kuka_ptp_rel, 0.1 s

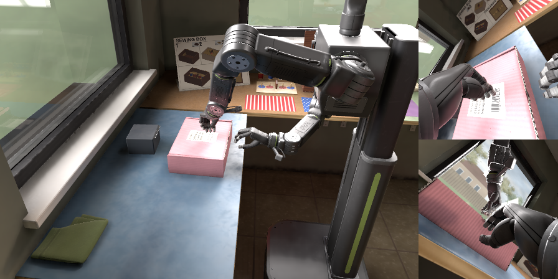R joints -9 17 -60 105 83 62 -83, 378 -11 55, 84 0 -53, 53 0 84, 17, tips 13 25 104, 17 55 105, 3 56 106, -11 54 102, -23 56 92. L joints 112 11 -147 104 -9 -8 125, 483 -11 108, 3 -5 -100, -47 88 -5, 0, tips 11 -56 95, 17 -34 102, 3 -38 102, -10 -42 102, -23 -44 91. Torso joints 728. Base. Camera 295 1093 753, 15 -84 -52, -98 -17 -1

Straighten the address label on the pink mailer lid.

R: PTP_REL {A1 -0.56, A2 0.61, A3 0.06, A4 1.25, A5 0.06, A6 0.01, A7 -0.52}
R: GRIP(16.1)
L: PTP_REL {A1 0.59, A2 0.36, A3 -0.04, A4 0.24, A5 0.14, A6 0.44, A7 -0.11}
